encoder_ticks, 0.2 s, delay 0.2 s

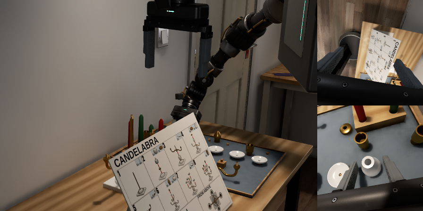R joints 36 61 -92 53 -11 48 -145, 418 -520 841, 32 63 -71, 89 -45 -1, 54. L joints 139 42 -121 127 -72 30 -130, 419 294 1308, 0 0 -100, 87 -50 0, 110. Torso joints 930. Camera 399 1167 1507, 5 -95 -31, -100 -7 3
2458,2741,1003,2646,1923,2590,397,54,3624,2523,669,3487,1223,2390,565,110,930

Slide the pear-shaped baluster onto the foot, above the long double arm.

2445,2712,1003,2599,1935,2604,396,54,3624,2523,669,3487,1223,2390,565,110,930
